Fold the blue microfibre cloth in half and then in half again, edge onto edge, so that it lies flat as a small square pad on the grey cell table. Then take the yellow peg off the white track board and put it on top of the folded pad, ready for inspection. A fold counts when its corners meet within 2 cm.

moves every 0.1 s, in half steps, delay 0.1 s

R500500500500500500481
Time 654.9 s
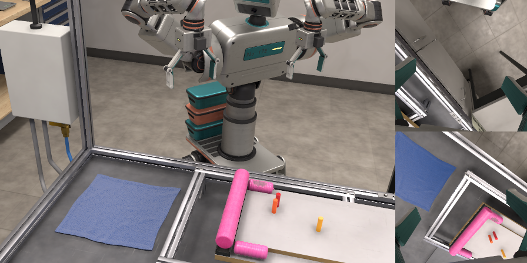C530 R496655590500600500585500552144e448615654 L603675661500600500585500552144e669629709

R496522501500490500500
R488554502500476500462
R482586500500464500500
R478600499500458500480
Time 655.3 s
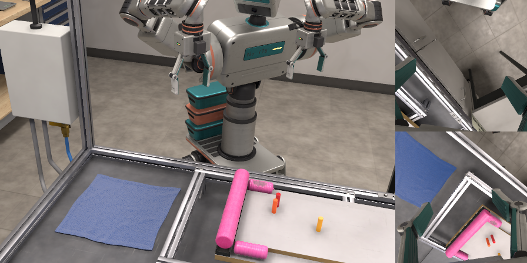C530 R495660590500600500581500559106e446617654 L603675661500600500585500552144e669629709

R480604499500456500500
R480604501500456500475
R480602503500456500500e454574488
R478602501500458500500
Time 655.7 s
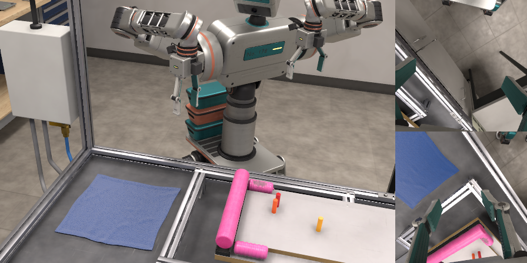C530 R491678590500600500563500577068e437628652 L603675661500600500585501552144e670629709

R478602501500456500500
R478604501500456500500
R480602501500456500500
R480600501500458500500
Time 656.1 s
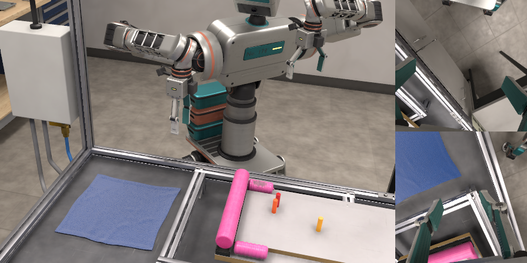C530 R487695590500600500541500591068e430641651 L603675661500600500585501552144e670629709

R484580502500468500500
R492548503500480500500
hold
R500502500
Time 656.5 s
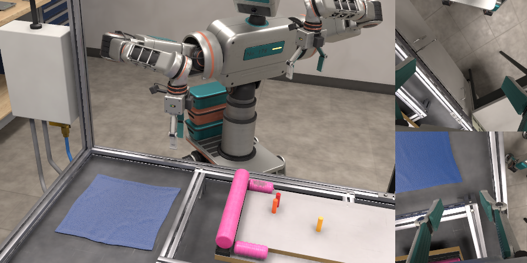C530 R485708591501600500524500597068e426650651 L603675661500600500585500552144e670629709

hold
hold
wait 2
R500506500 L500506500
R500518500502500502500e506502499 L502518498e502506500
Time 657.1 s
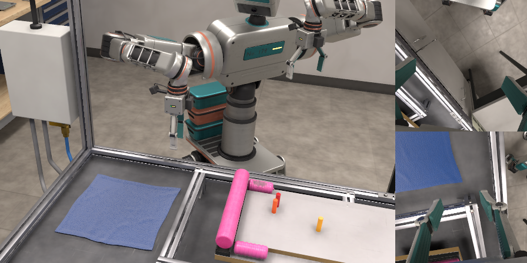C530 R485708591500600500524500597068e426650651 L603675661500600500585500552144e669629709

R500536498e510508499 L503536496502500502500e508518497
R502552498e512514500 L503552496e511532491
R501564496502500502500e510520503 L503564494502500502500e516544484
R500566498e512524502 L502568498502500502500e517550478
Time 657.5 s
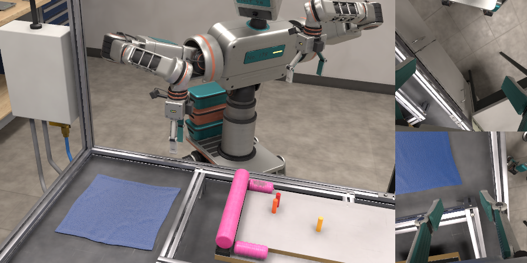C530 R485713590499600501524499597068e427652651 L603680660499600501585500552144e671632709

R500566500502500502500e512524502 L502566498e519556475
R502558500e513522504 L502558498e519554473
R502550500e515520506 L500550498e517550474
R498550500e515520508 L500550500502500500500e516552472
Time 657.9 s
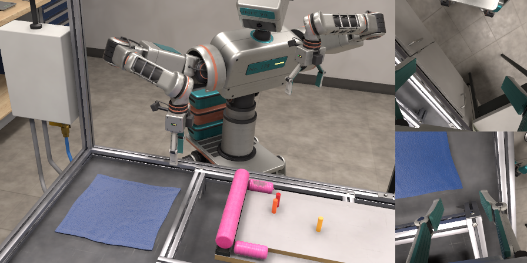C530 R485725590499600502524498597068e429656651 L604692659498600502585501552144e674641704

R498548500e517520510 L500550500e516552472
R500554498e519518510 L500554498e516554470
R500546500e522516511 L500548500e514550472
R500546502e522514513 L498544502e514550472
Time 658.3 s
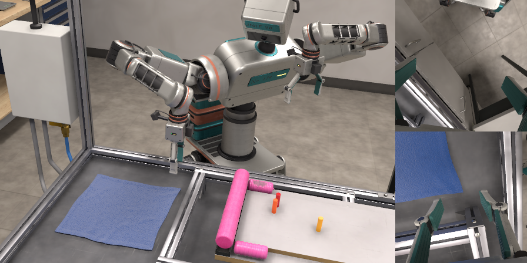C530 R485733590498600502524498597068e432659653 L604701659498600502585500552144e677650700

R498542502e524514515 L500548500500500502500e516554470
R500546500e527514519 L505570491507500505500e523576461
R500542500498500498500e531512524 L510586483513500508500e528594452
R500532502e534508532 L512582482515500508500e528598450
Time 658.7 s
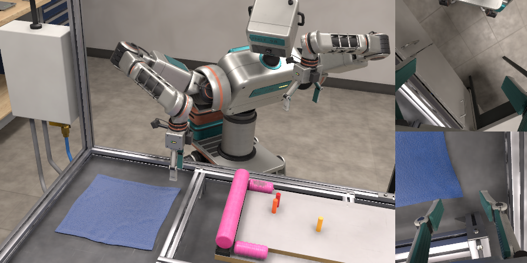C530 R485741590499600502524498597068e436662655 L604710659497600503585501552144e680659694

R498516502496500497500e532496532 L508556487511500507500e519570463
R498500502e521488523
Re509488511
hold
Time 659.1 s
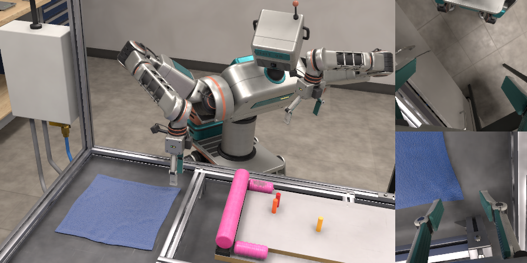C530 R485745590500600500524500597068e441662661 L606721657493599510585501552144e683672688

hold
hold
hold
R503524494500500500473
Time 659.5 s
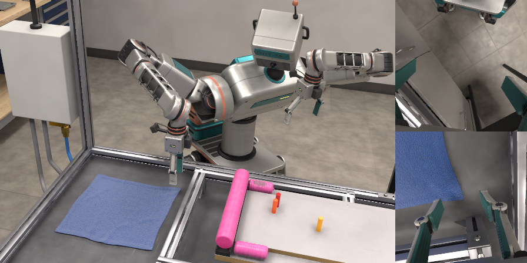C530 R485745590500600500524500597068e442661661 L605721657493599510585500552144e683673688

R506550485
R506568485 L502504498500500500500
R503566490 L500502500
R500552498
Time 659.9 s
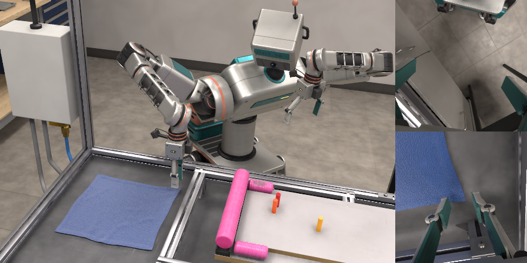C530 R486751589500600500524500597041e441663657 L605721657493599510585501552144e683673688

R500540500
R500526500
hold
hold
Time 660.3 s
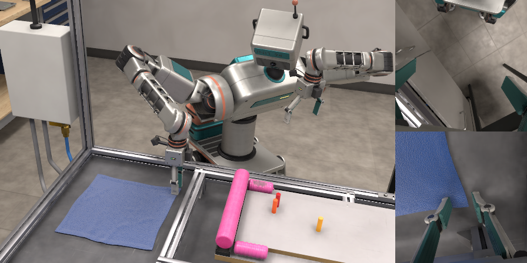C530 R485757588500600498524502597040e440665655 L606721657493599510585501552144e683672688

hold
hold
R499512506
R497506506506500499488
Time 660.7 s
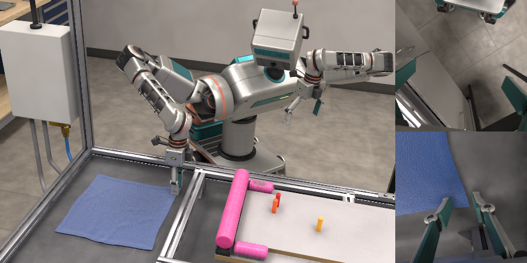C530 R485757588499600497524503597040e440665655 L606721657493599510585501552144e684673688

R496506503
R496506499506502499479
R497506494
R497506490504500497490
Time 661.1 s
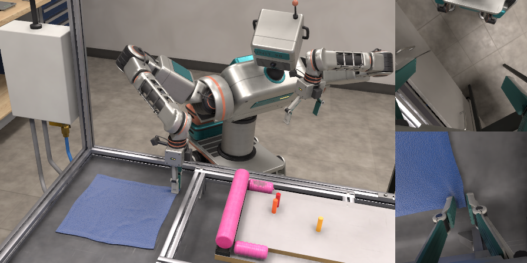C530 R485756588500600499524501597021e440665655 L605721657493599510585501552144e684673688

R496506488
R496506488502500500494
R496506486500500500495
R496506486
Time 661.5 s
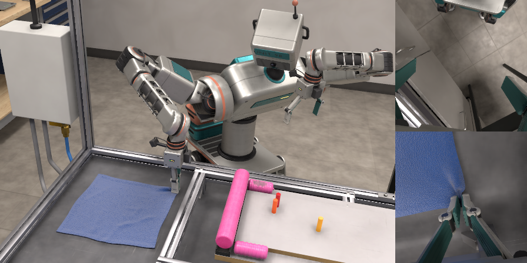C530 R484757586500600500524500597005e440665653 L605721657493599510585501552144e683673688

hold
R497500494
R497476494500500500490
R496448488
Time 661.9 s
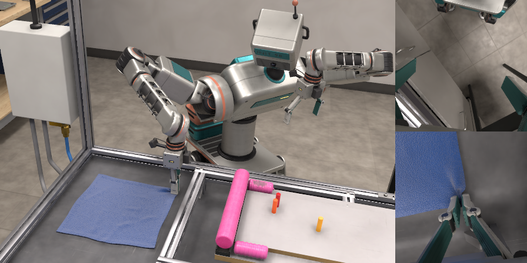C530 R484756584500600500524500597006e441666652 L605721657493599510585501552144e683673688

R493422477
R489408465e520476497
R485408444
R480412422 L500502498
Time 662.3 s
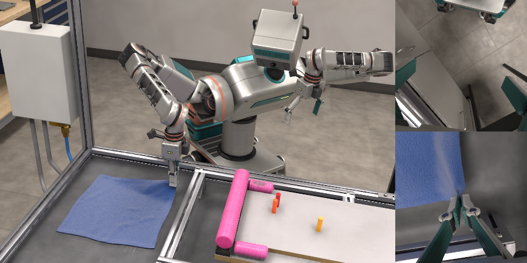C530 R483743580500600500524500597005e443662653 L605721657493599510585501552144e683672688

R475424402498500502500
R470436391
R466460381
R465480373
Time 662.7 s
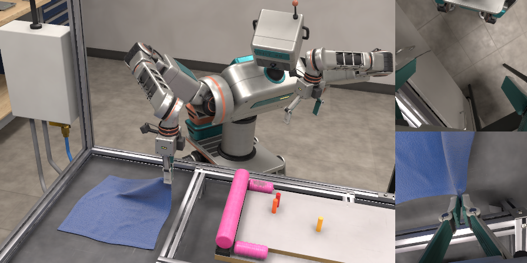C530 R478730564500600500524500597005e450658645 L605721657493599510585501552144e683673688

R465504371
R466520379496500501500
R475522417
R486516455
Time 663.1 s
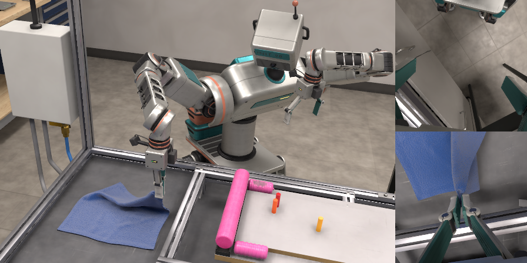C530 R473731543500600500524500597005e459661628 L605721657493599510585501552144e683673688

hold
hold
hold
hold
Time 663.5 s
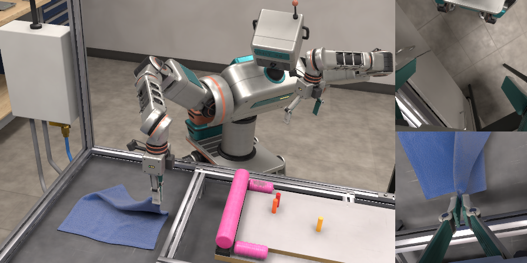C530 R472732539500600498524502597005e461663624 L605721657493599510585501552144e683672688

hold
hold
hold
hold
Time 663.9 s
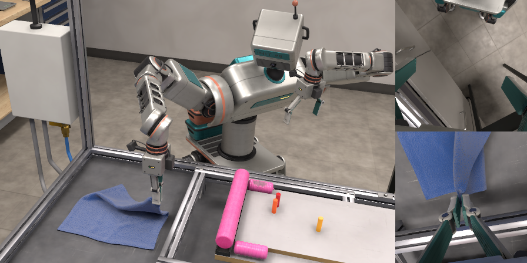C530 R472732539500600499524501597005e461663624 L605721657493599510585501552144e683673688

R500500500
hold
hold
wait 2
R498522472
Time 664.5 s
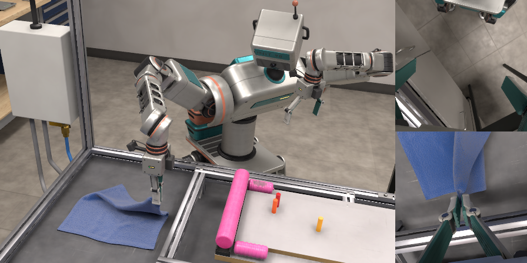C530 R472732539500600499524501597005e461663624 L605721657493599510585501552144e683673688

R495544448498500500500
R491566435
R488574441
R490568457
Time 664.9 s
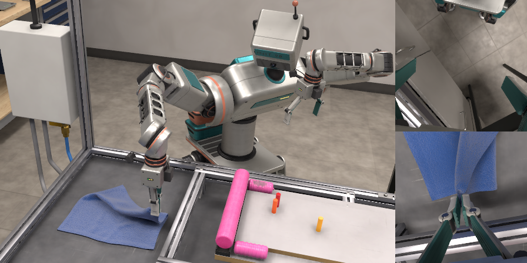C530 R471739532500600499524501597005e464667617 L605721657493599510585501552144e683673688

R492564471
R495562480
R496556488
R499534494
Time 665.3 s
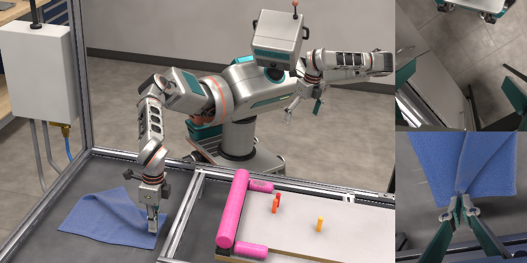C530 R470750527500600498524502597005e465674612 L605721657493599510585501552144e683673688

R500516500498500500500
hold
hold
hold
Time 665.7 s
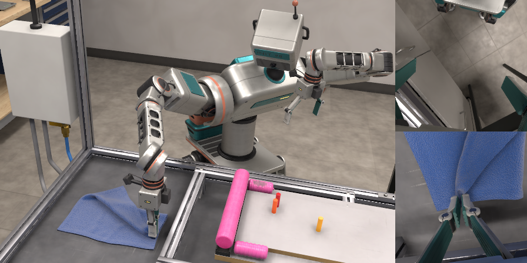C530 R470753526500600498524502597005e464676611 L605721657493599510585501552144e683673688

R499500492500500500515
R498500486500500500535
R496498482
R495498480
